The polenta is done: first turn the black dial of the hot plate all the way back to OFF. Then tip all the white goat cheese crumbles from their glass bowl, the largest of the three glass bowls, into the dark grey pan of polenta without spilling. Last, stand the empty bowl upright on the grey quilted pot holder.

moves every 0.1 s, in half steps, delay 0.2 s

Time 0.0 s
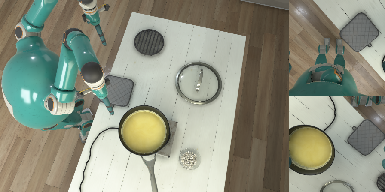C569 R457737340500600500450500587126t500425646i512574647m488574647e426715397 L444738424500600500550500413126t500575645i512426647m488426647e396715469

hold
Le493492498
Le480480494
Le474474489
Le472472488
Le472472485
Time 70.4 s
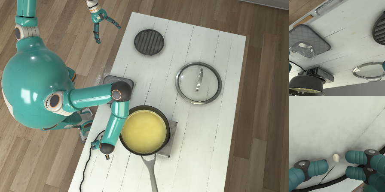C569 R439845313473593527408483466017t500482629i512517631m488516631e474739347 L448790457534585459577500564126t500575646i512426647m488426647e360717502

Rt500503500i500495500m500495500
Rt500503500i500495500m500495500
Rt500503500i500495500m500495500
Rt500504500i500495500m500495500
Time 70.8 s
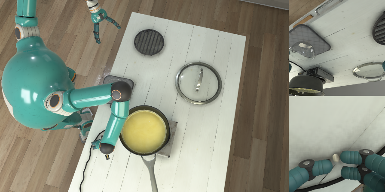C569 R439845313473592527408483466007t500487629i512511630m488511631e474739347 L448790456534585459577500564126t500575646i512426647m488426647e360717502

Rt500504500m500495500
R503502500t500504500i500496501m500495500
Rt500504500i500496501m500495500
Rt500504500i500496501m500496500
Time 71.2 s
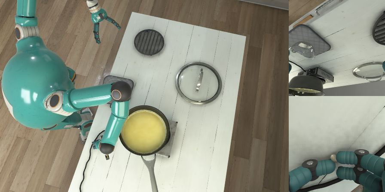C569 R439845313473592527408483466000t500491630i512507630m488505631e474739347 L448789457534585459577500564126t500575646i512426647m488426647e360717502

Rt500505499i500495500
Rt500505499i500495500
Rt500505499
Rt500502498i500499500m500496498
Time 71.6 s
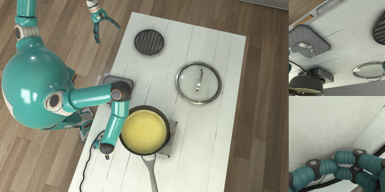C569 R439845313473593527407483466000t500494630i512504630m488502632e474739347 L448789457534585459577500564126t500575646i512426647m488426647e360717502

Rt500504497i500498499m500495497
hold
Ri500497499
R501498501t500500499i500500501m500502499
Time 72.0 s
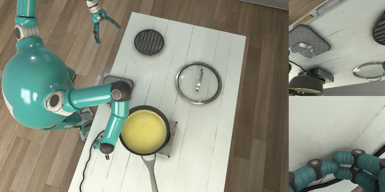C569 R439845313473593527407483466000t500495630i512503630m488502632e474739347 L448790457534585459577500564126t500575646i512426647m488426647e360717502

R500492500
R500488500t500501499
R501484501t500502498i500499499m500499498
R501480501t500503498
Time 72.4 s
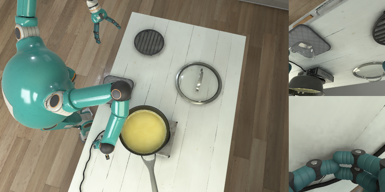C569 R439844313473593527408483466000t500494630i512504631m488504631e474738348 L448790456534585459577500564126t500575646i512426647m488426647e360717502

R500480500
R500486500i500499499m500498499
hold
hold
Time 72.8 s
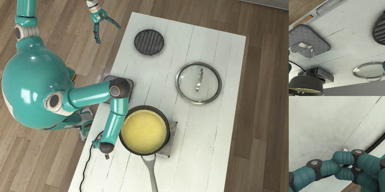C569 R439840313473593527408483466000t500495629i512504630m488504630e473736350 L448789457534585459577500564126t500575646i512426647m488426647e360717502

R500500500
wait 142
R493504501496500496500i500499500m500499499
R484510504492500491500t500496500i500505501m500505500
R481512504492500491500t500489501i500512501m500512501
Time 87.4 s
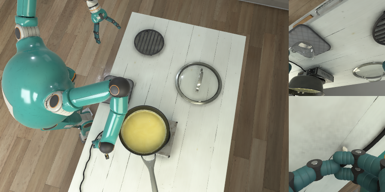C569 R439839313473593527408483466000t500495629i512504630m488503630e473735350 L448790456534585459577500564126t500575646i512426647m488426647e360717502

R480510502490500493500t500486502i500512500m500512500
R483508502492500494500t500489501i500511500m500511500
R489506502495500494500t500494499
Rt500498499
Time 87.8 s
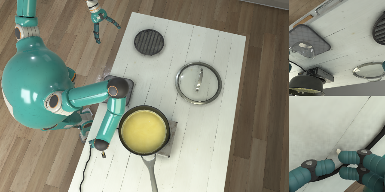C569 R435842313480596520406487467012t500484630i512514630m488514630e471733348 L448789456534585459577500564126t500575646i512426647m488426647e360717502

hold
hold
hold
R499506501t500505500i500496500m500496500
R500514503i500495500m500495500
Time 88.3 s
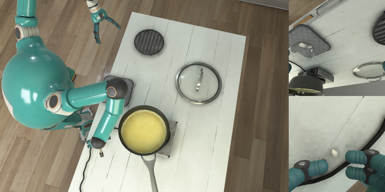C569 R434842313481596519406488467021t500481629i512518631m488518630e471732348 L448790456534585459577500564126t500575646i512426647m488426647e360717502

R501514501
R501510499t500502499i500499499m500500499
R500506500t500501500i500499500m500499500
Rt500500499i500499500m500499500
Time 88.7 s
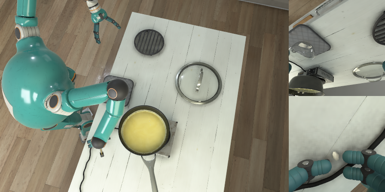C569 R434845314481596519406488467012t500485629i512514630m488514630e472734346 L448790456534585459577500564126t500575646i512426647m488426647e360717502

Rt500501499i500497500m500497500
hold
Rt500503501i500497501m500497501
Rt500504501i500496500m500496500
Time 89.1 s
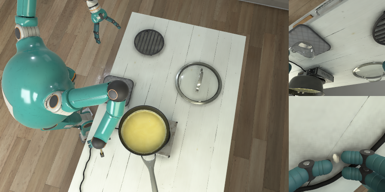C569 R434845314481596519406488467009t500486628i512512630m488512630e472734346 L448789456534585459577500564126t500575646i512426647m488426647e360717502

R503500500i500496500m500496500
Rt500504500i500495500m500495500
Rt500504500i500495500m500495500
Rt500504500m500495500
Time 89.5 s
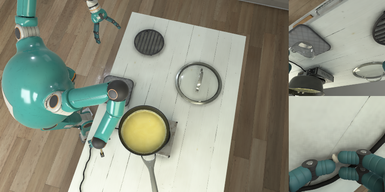C569 R435845314481596519406488467001t500490629i512508630m488508630e472734346 L448789456534585459577500564126t500575646i512426647m488426647e360717502

Rt500504500i500495500m500495500
Rt500504500i500495500m500495500
Rt500504500i500495500
Rt500504500
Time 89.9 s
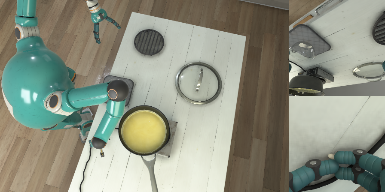C569 R435845314481596519406488467000t500494630i512504630m488503631e472734346 L448789457534585459577500564126t500575646i512426647m488426647e360717502

Rt500502498i500499499
R501500501t500502498i500499499m500496498
R503496500t500502498i500498499
R501490499
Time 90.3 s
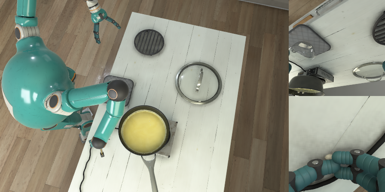C569 R435845314482596519406488467000t500495630i512502630m488503632e472733346 L448790456534585459577500564126t500575646i512426647m488426647e360717502

R502482496
R506476495
R510468490
R516466488
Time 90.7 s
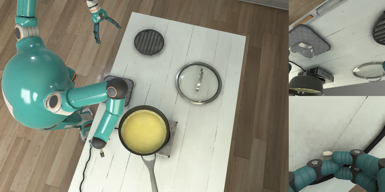C569 R436841313482596519406488467000t500495630i512502630m488502632e471732349 L448789456534585459577500564126t500575646i512426647m488426647e360717502

R512476492
Rt500500499i500502500m500502499
hold
Rm500501499
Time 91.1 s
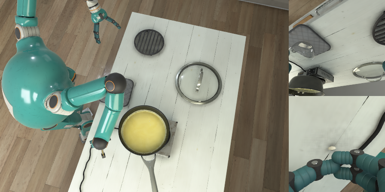C569 R438836311481596519406488467000t500495630i512503630m488503631e469730352 L448789456534585459577500564126t500575646i512426647m488426647e360717502

Rt500502499i500500499m500499499
Ri500499500
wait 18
R505472490i500501500
R508442482t500492508i500509508m500508508
R509426478t500467519i500538520m500537519
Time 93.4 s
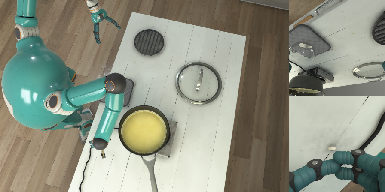C569 R438834311481596519406488467000t500495629i512503630m488504631e469729353 L448790456534585459577500564126t500575646i512426647m488426647e360717502

R508420473t500438517i500559518m500562516
R510418466t500441508i500559507m500555508
R510420461t500460498m500534498
R509422456t500482495i500518495m500517496
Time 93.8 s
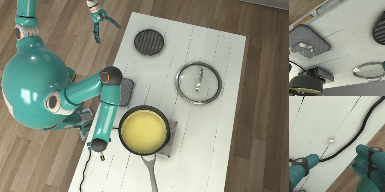C569 R440817305482597519406489467097t500442650i512556651m488557650e465725358 L448789457534585459577500564126t500575646i512426647m488426647e360717502

R509426454t500494498i500507498
R507436455t500498499
R504450461
R502472476m500501500
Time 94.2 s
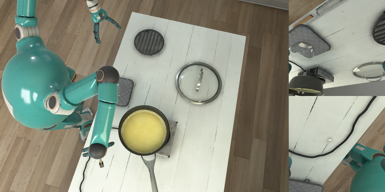C569 R442801295482597519406488467126t500425646i512574647m488573647e462721355 L448789457534585459577500564126t500575646i512426647m488426647e360717502

R500492492
hold
hold
hold
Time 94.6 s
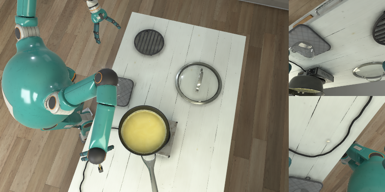C569 R442797292481596519406488467126t500425645i512574647m488574647e462720352 L448790457534585459577500564126t500575646i512426647m488426647e360717502

hold
hold
hold
hold
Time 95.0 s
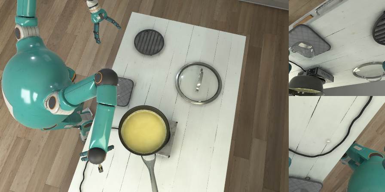C569 R442797292481596519406488467126t500425645i512574647m488574647e462720352 L448789456534585459577500564126t500575646i512426647m488426647e360717502

hold
hold
hold
hold
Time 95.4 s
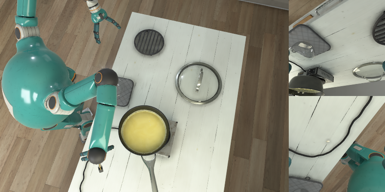C569 R442797292481596519406488467126t500425645i512574647m488574647e462720352 L448789456534585459577500564126t500575646i512426647m488426647e360717502

done
